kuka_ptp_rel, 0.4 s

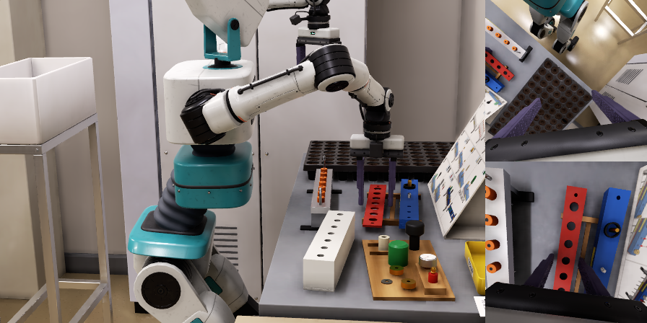R joints 115 15 -121 95 -65 66 -14, 453 -57 27, 0 0 -100, 99 -15 0, 62. L joints 7 132 15 110 -43 93 -111, 322 356 261, 0 0 -100, -70 71 0, 128. Torso joints 274. Base. Camera 252 -1898 615, -7 96 -25, 100 7 -3

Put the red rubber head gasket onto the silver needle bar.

R: PTP_REL {A1 0.42, A2 0.12, A3 0.39, A4 0.02, A5 0.31, A6 0.55, A7 -0.06}
R: GRIP(33.5)
L: PTP_REL {A1 0.05, A2 -0.01, A3 -0.01, A4 0.03, A5 0.00, A6 0.01, A7 0.01}
